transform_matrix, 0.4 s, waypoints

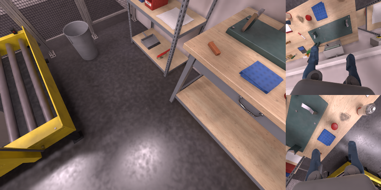R 362 -218 1311, 0 -1 -100, -7 -100 1, 72. L 352 108 1555, 0 0 -100, 0 100 0, 72. Base. Camera -386 -460 1436, 0 45 -90, 100 -1 -1
right matrix: 0.997 -0.074 -0.002 0.362 -0.074 -0.997 -0.005 -0.218 -0.002 0.005 -1.000 1.311; gripper: 0.072
left matrix: -1.000 0.000 0.000 0.352 0.000 1.000 0.000 0.108 0.000 0.000 -1.000 1.555; gripper: 0.072
base: 0.000 0.000 0.000

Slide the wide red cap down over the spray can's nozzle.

right matrix: 0.995 -0.104 -0.001 0.359 -0.104 -0.995 -0.004 -0.219 0.000 0.004 -1.000 1.227
left matrix: -1.000 0.001 0.000 0.352 0.001 1.000 0.000 0.108 0.000 0.000 -1.000 1.555
